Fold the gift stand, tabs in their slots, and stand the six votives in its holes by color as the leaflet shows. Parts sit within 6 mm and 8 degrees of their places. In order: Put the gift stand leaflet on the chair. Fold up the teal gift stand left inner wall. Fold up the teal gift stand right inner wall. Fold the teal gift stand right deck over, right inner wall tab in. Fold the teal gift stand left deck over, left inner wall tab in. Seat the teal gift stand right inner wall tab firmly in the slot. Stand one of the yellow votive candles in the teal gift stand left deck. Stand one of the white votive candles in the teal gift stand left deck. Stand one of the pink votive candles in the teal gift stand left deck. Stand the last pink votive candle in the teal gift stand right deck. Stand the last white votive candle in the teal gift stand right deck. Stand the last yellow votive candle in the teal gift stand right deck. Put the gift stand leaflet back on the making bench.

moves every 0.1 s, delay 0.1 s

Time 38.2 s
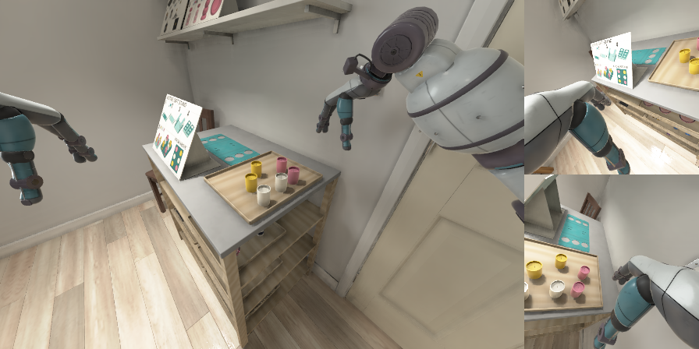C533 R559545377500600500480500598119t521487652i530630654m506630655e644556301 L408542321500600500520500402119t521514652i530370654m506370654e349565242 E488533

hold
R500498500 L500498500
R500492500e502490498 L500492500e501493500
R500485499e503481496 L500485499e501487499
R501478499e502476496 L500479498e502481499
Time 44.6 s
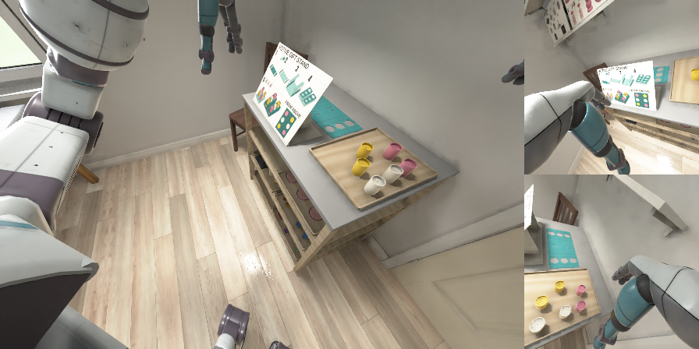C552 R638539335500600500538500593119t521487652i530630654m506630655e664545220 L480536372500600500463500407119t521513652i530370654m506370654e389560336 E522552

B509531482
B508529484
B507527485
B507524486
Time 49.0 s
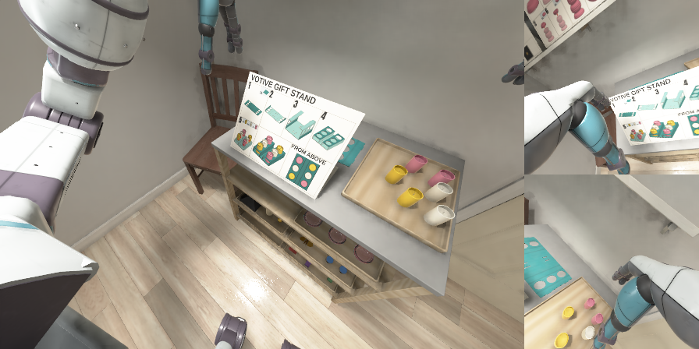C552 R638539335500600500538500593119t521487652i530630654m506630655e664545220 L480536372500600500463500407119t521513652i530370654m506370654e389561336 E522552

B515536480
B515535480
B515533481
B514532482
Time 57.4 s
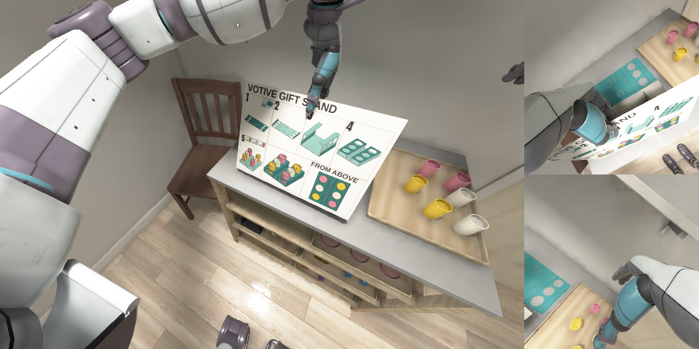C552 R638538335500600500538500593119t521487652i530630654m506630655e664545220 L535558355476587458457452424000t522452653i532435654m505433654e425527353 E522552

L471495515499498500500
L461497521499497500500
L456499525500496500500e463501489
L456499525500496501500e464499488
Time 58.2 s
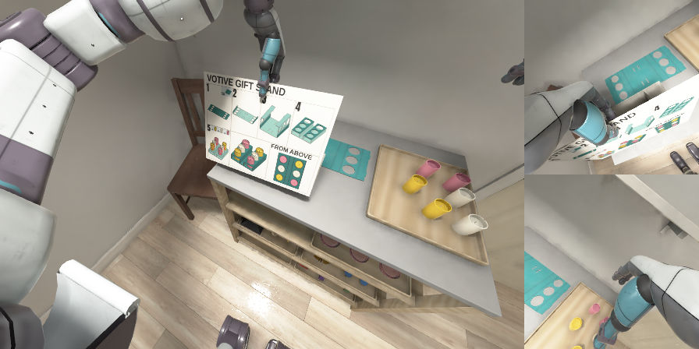C552 R638539335500600500538500593119t521487652i530630654m506630655e664545220 L501557375481587455465452420000t522452653i532435654m505433654e397528344 E522552

L457500525500496501500e473501486
L457499524500496501500e475500486
L457500524499497501500e476502486
L457497525500496500500e479500487
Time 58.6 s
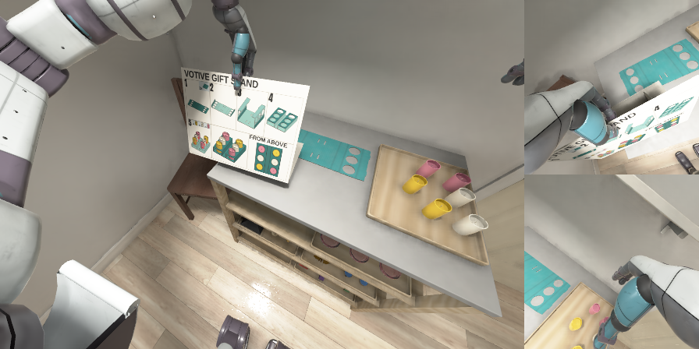C552 R638539335500600500538500593119t521487652i530630654m506630655e664545220 L482557386483587454470451418000t522452653i532435654m505433654e386529338 E522552

L458498525500496500500e480501487
L457499525500496500500e484501489
L457500525500496501500e485501489
L456501525500496501500e484500488
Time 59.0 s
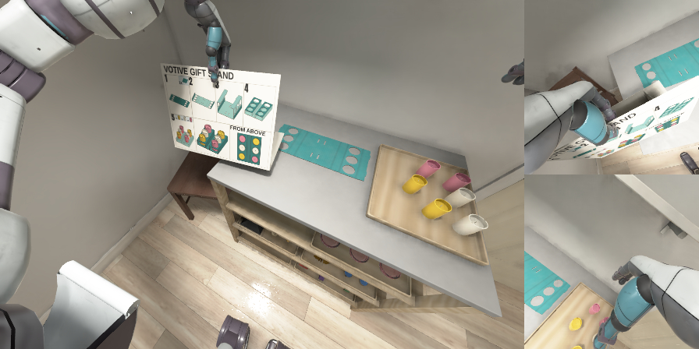C552 R638539335500600500538500593119t521487652i530630654m506630655e664545220 L464557397487587453475451416000t522452653i532435654m505433654e378530333 E522552

L456501525500496501500t503472488i496520491m501509496e487500490
L456499525500496501500e489500491
L456496524500497500500e490499491
L456497522500497500500i491519490e491499492
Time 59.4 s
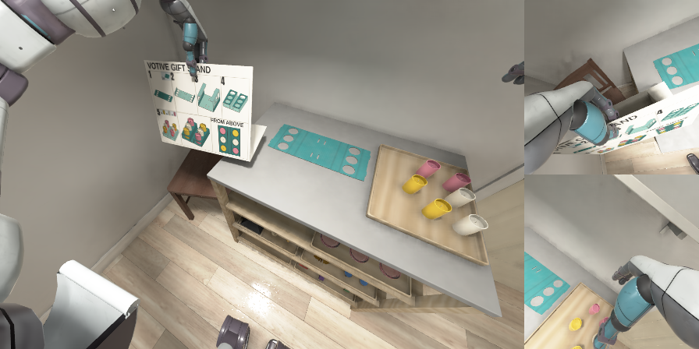C552 R638539335500600500538500593119t521487652i530630654m506630655e664545220 L444557407489587452480451415000t522453653i538439653m506432654e373530329 E522552

L457497523500496501500
L458500523500496501500
L459500525501496501500t507470488i495518492m501510495
L459502526501496501500
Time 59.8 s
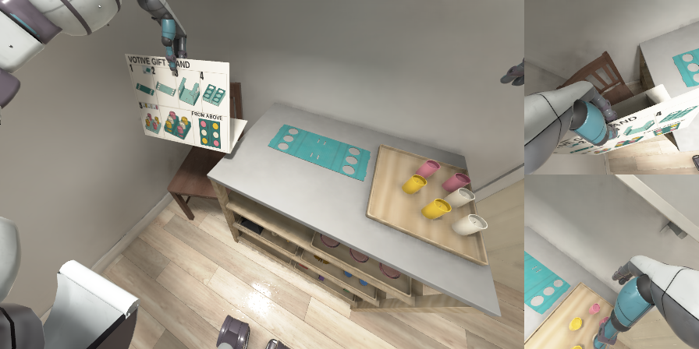C552 R638539335500600500538500593119t521487652i530630654m506630655e664545220 L426557418492587452486451414000t520453653i533437654m506432654e372530327 E522552

L460504525500496500500
L463510523500496500500t507470487i495519490e502497501
L473525515e497503497
L484539507t508470487i497518491
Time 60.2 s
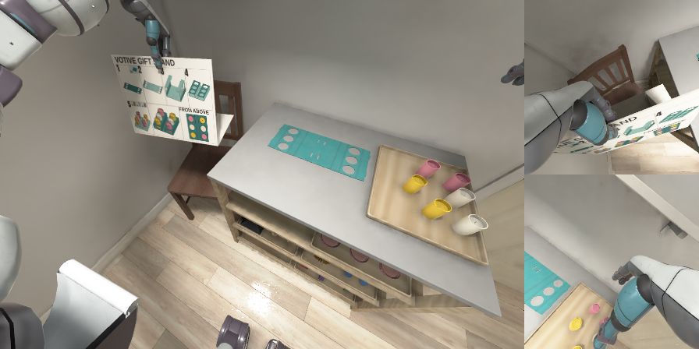C552 R638539335500600500538500593119t521487652i530630654m506630655e664545220 L411562427495587451490451414000t519453653i529437654m506433654e372529328 E522552

L493549503i500515493
L498550502i503513495m500508496
L501549500
L501548499i502516493e495512495
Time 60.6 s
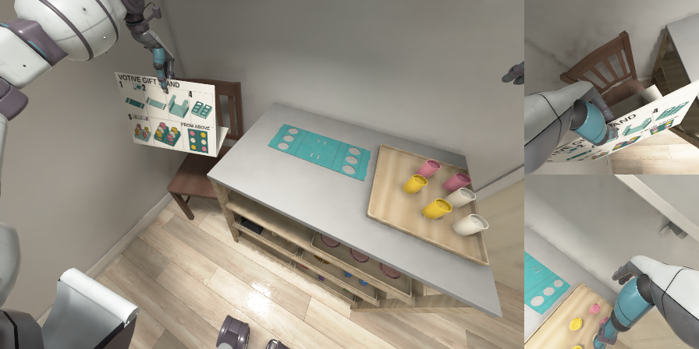C552 R638538335500600500538500593119t521487652i530630654m506630655e664545220 L409581428494587451490451414000t521452653i528435654m506434654e371535326 E522552

L500548499i500517492e496512495
L499548500i499518491e498513497
L499547502e501514499
L500546503i501516493e503513501
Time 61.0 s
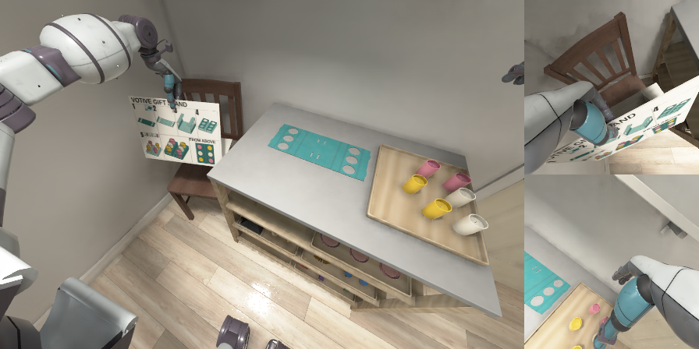C552 R638539335500600500538500593119t521487652i530630654m506630655e664545220 L408605428494587451490451414000t521452653i528435654m506434654e370542325 E522552

L501546502e503513500
L501548501e504516500
L501547501i499518492e505515501
L500547500e506516502
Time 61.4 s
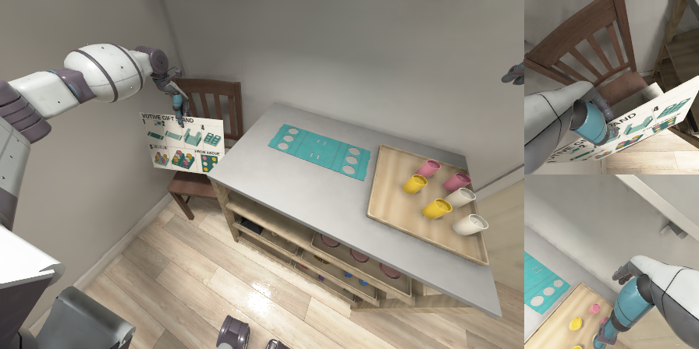C552 R638539335500600500538500593119t521487652i530630654m506630655e664545220 L409624429495587451490451414000t522452653i530435654m506433654e371547326 E522552

L499547499i500517493e506516502
L501546499i503515494e507515502
L502537499
L501525500i501518492
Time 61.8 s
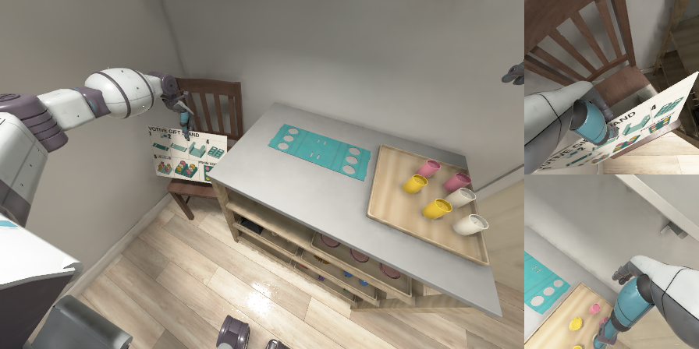C552 R638539335500600500538500593119t521487652i530630654m506630655e664545220 L409644428495587451490451414000t522452653i529434655m506434653e375554327 E522552

L500511500
hold
hold
Lt506471487i502517493
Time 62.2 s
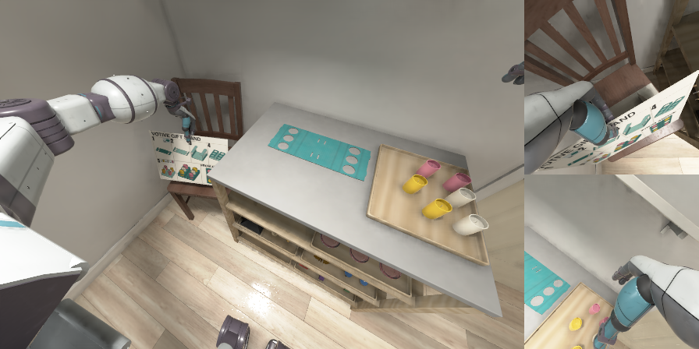C552 R638539335500600500538500593119t521487652i530630654m506630655e664545220 L409649428495587451490451413000t522452653i527435654m506434653e376557328 E522552

L500502500
L501512500
L501522499
L500527498t504471487i500518492
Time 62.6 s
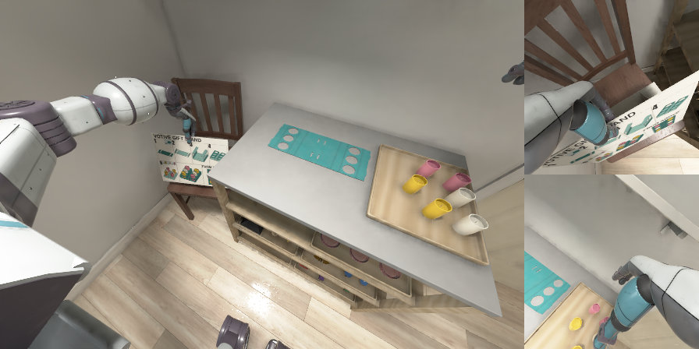C552 R638539335500600500538500593119t521487652i530630654m506630655e664545220 L409654428495587451490451413000t522452653i529435654m506434653e377559328 E522552

L500525498
L501521500
L501516503
L500513508i498519491
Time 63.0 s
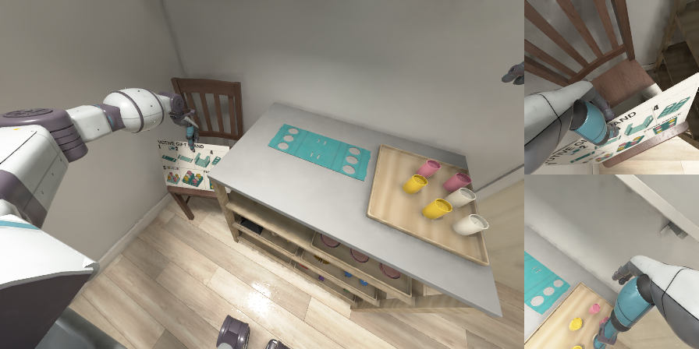C552 R638539335500600500538500593119t521487652i530630654m506630655e664545220 L409663428495587451490451413000t523452653i531435654m506434653e380563329 E522552

L502512512
L503510515e521505512
L503514514
L502515509t502471488i498516493
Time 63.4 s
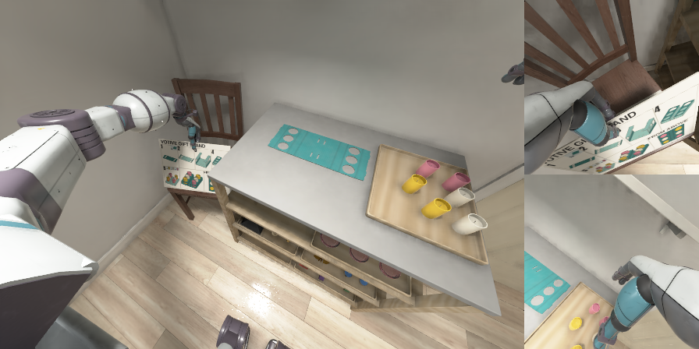C552 R638539335500600500538500593119t521487652i530630654m506630655e664545221 L410665434495587451490451413000t523454653i531437653m506436653e387566334 E522552

hold
hold
hold
L500510499
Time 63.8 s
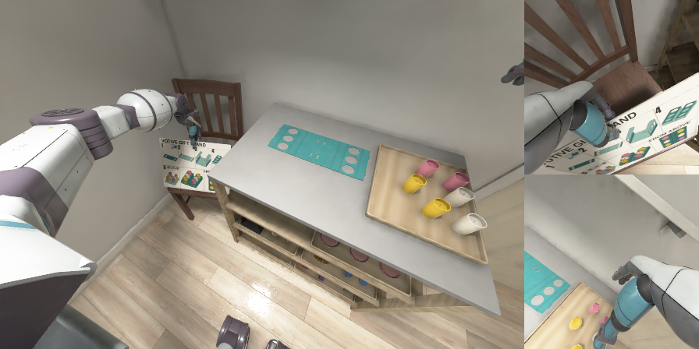C552 R638539335500600500538500593119t521487652i530630654m506630655e664545221 L410666436495587451490451414000t522457654i531440653m506438652e390567336 E522552

L500507498t502475492i498510496m500502499
L501507499501500500500t500492498i499504499m500501500
Lt500501500i501500500m500500499
L500506500i501499500m500499500
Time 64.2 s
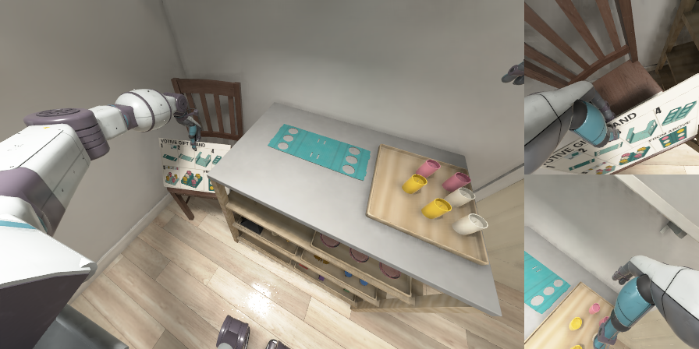C552 R638538335500600500538500593119t521487652i530630654m506630655e664545221 L410666435495587451490451413000t521460654i530440653m506438651e389566334 E522552

Lt501499499m500498500
Lt501499499i500498499
Lt501500499i500496500m500496500
Lt500503499i500489501m500491501
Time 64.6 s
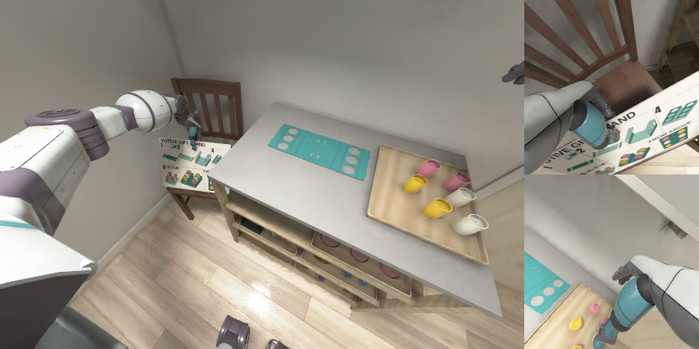C552 R638538335500600500538500593119t521487652i530630654m506630655e664545220 L410667434495587452490451413004t522461654i531439652m506436651e389567334 E522552

Lt500506499i500485502m500487502
Lt500509499i499484501m500486502
Lt500508500i499487501m500488502
Lt500503500m500492501
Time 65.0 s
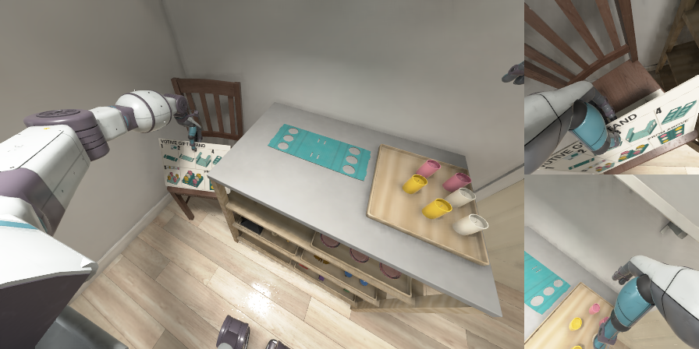C552 R638539335500600500538500593119t521487652i530630654m506630655e664545220 L410667434495587452490451413031t522470653i530419654m506419654e389567334 E522552

Lt500499501
Li500498500
L500499501t499500500i500497500m500498500
L500490506t500504500i500494500m500495500
L501478513t500501500i500499500m500499500
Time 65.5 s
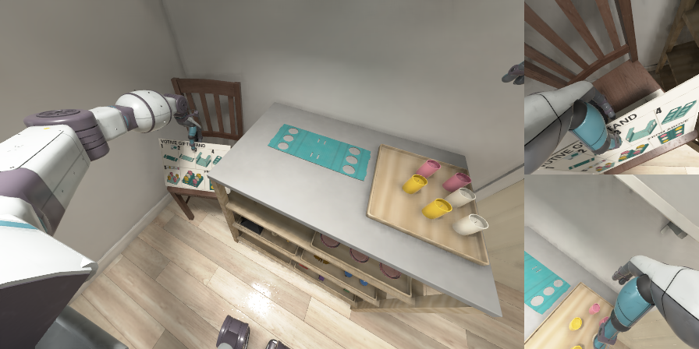C552 R638539335500600500538500593119t521487652i530630654m506630655e664545220 L410667434495587452490451413035t522470653i530415655m506415654e389567334 E522552

L503465519t500503500i500497500m500497500
L505458520501501500500t500505500i500495500m500495500
L509456512506505498500t500509500i500491500m500491500
L512458502511509497500t500508500i500492500m500492500e465478484
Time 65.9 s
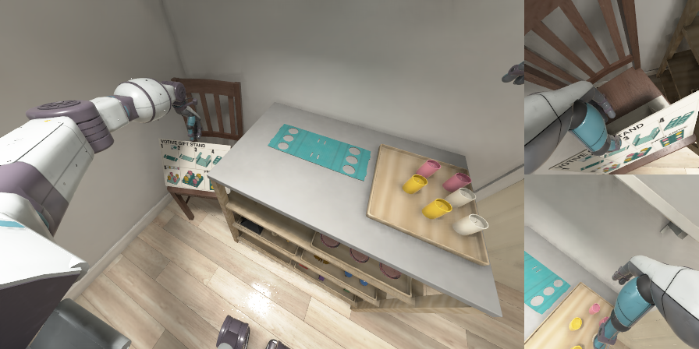C552 R638539335500600500538500593119t521487652i530630654m506630655e664545220 L411653441495588452490452413044t521474653i530410655m506410654e392562337 E522552

L511465495512509497500
L510475493509507497500
L507488496
Lt500501500
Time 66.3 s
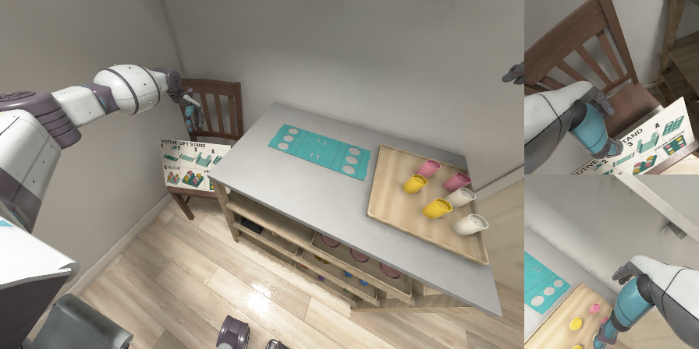C552 R638538335500600500538500593119t521487652i530630654m506630655e664545221 L416637442493595468477467408059t521481653i530402655m506402654e378554330 E522552

L501501501500500499500
hold
hold
hold
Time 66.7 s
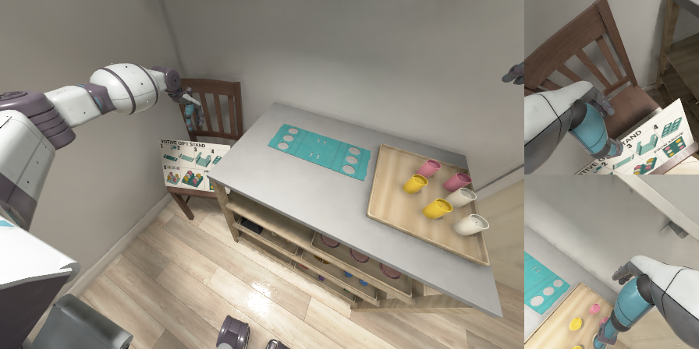C552 R638539335500600500538500593119t521487652i530630654m506630655e664545220 L417637441494595468476468408060t521482653i530402655m506402654e377554329 E522552

hold
Re501495497
Re503487491
Re503481490
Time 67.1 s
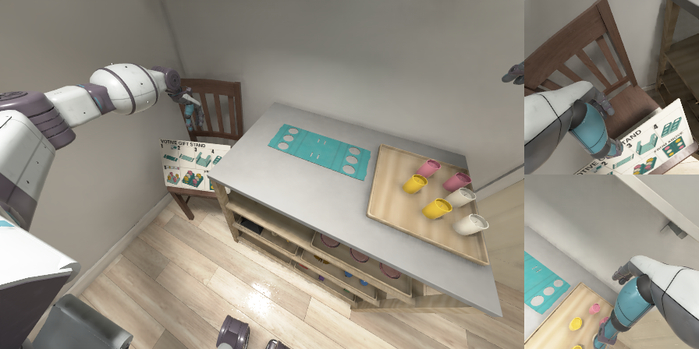C552 R638539335500600500538500593119t521487652i530630654m506630655e665542219 L416637441494595468476468408060t521482653i530402655m506402654e377554329 E522552

Re503481489
Re503480487
Re502481489
Re502483489
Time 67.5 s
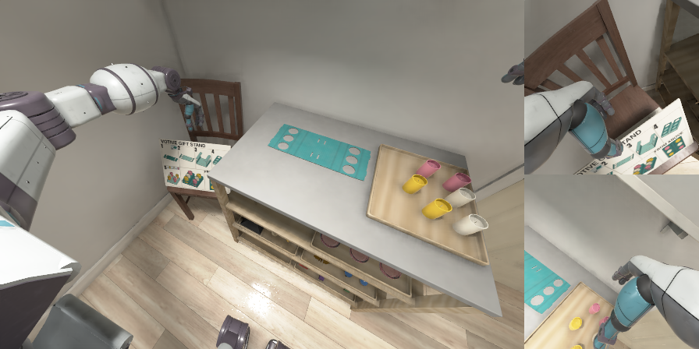C552 R638539335501600499538500593119t521487652i530630654m506630655e666534214 L417638442494595468476468408060t521482653i530402655m506402654e378554330 E522552

Re501482491
Re501483490
Re500482492
Re500484492
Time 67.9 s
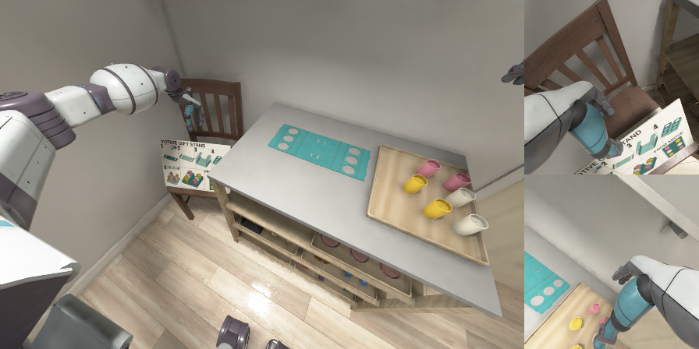C552 R638539335500600500538500593119t521487652i530630654m506630655e666526210 L417638442494595468476468408060t521482653i530402655m506402654e378554330 E522552

Re500483493
Re499484493 Le499501499
Re499485492
Re499485492
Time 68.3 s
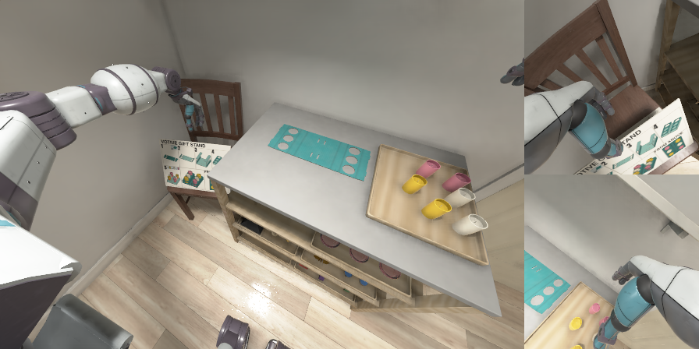C552 R638539335500600500538500593119t521487652i530630654m506630655e666519207 L417638441494595468476468408060t521482653i530402655m506402654e377554330 E522552

hold
hold
hold
hold
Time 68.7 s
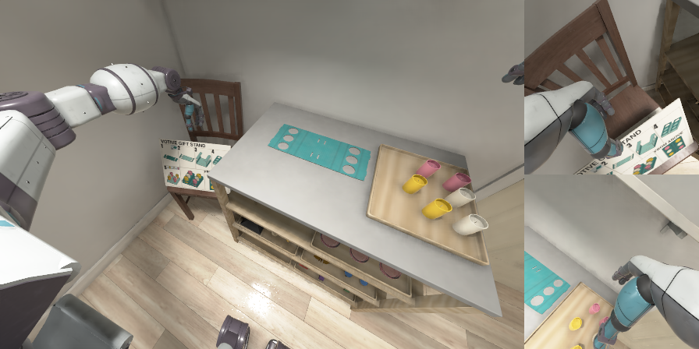C552 R638539335500600500538500593119t521487652i530630654m506630655e666517206 L417637441494595468476468408060t521482653i530402655m506402654e377554330 E522552

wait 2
Ri499500500m500494500
Ri496500500m500465495
Ri494500499m501435470
Ri493500499m502439449
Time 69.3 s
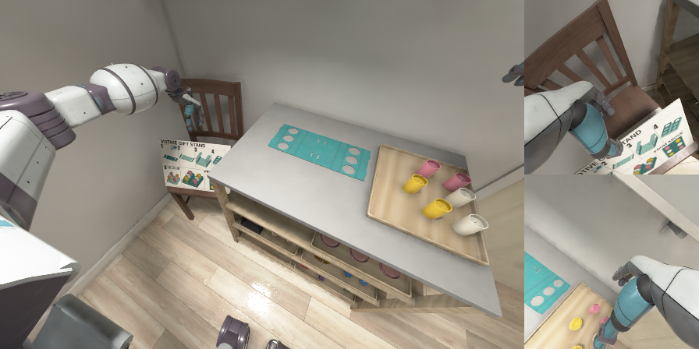C552 R638539335500600500538500593110t521486652i527629654m506604652e666517206 L417638441494595468476468408060t521482653i530402655m506402654e377554330 E522552

Rm503466449
Rm502490470
Rm501498490
Rm500499497
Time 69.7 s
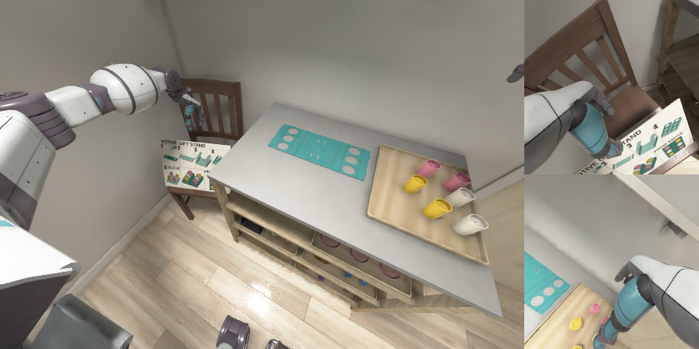C552 R638539335500600500538500593086t521486652i521629653m508555596e666517206 L417638441494595468476468408060t521482653i530402655m506402654e377554330 E522552

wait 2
Lt500502501i499497501m500503499
Lt500511502i497487502m500519489
Lt500521501i494477500m501535470
Lt500525498i493477498m502536451
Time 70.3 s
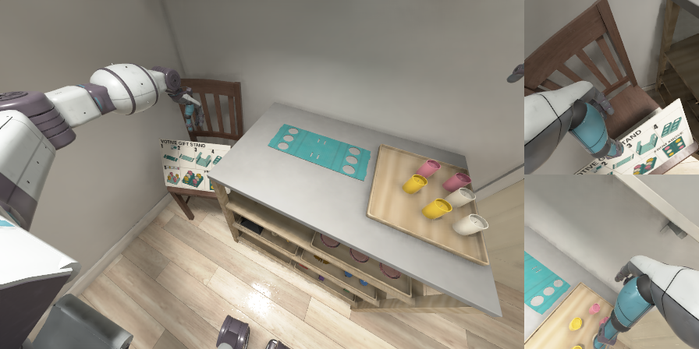C552 R638539335500600500538500593085t521486652i521629653m508554593e666517206 L417638441494595468476468408063t521486655i529396656m506409651e377554330 E522552

Lt501519496i495484496m503521459
Lm501508477
Lt500505499m500503491
Lm500500493
